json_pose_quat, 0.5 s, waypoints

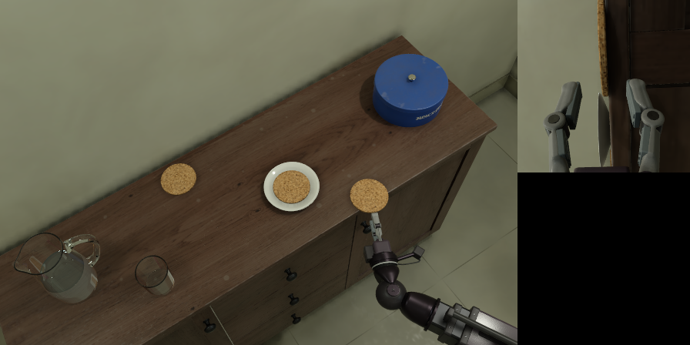R 673 163 3, 90 -43 0, 0 0 -100, 35. Camera 275 620 1286, 46 -19 -86, -52 -85 -9
{"arm": {"position": [0.673, 0.163, 0.003], "rotation": [0.378, -0.378, 0.598, -0.597], "gripper": 0.035}}

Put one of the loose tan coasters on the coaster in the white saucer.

{"arm": {"position": [0.684, 0.158, 0.004]}}
